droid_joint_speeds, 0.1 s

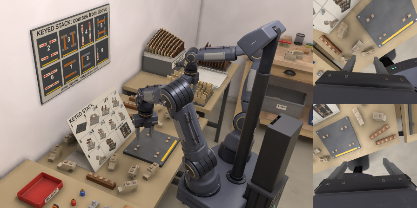R joints -9 12 9 99 -21 77 24, 407 -180 297, 0 0 -100, 0 -100 0, 110. L joints -11 13 2 113 -23 61 -2, 383 180 216, 0 0 -100, -47 -88 0, 55. Torso joints 505. Base. Camera -399 1062 1105, 54 -66 -52, -75 -66 6

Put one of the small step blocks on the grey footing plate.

[0.00, 0.00, 0.00, 0.00, 0.00, 0.00, 0.00, 0.00, 0.10, 0.04, 0.05, 0.22, -0.10, -0.24, -0.60, 0.50, 0.000, 0.000, 0.000, 0.00]
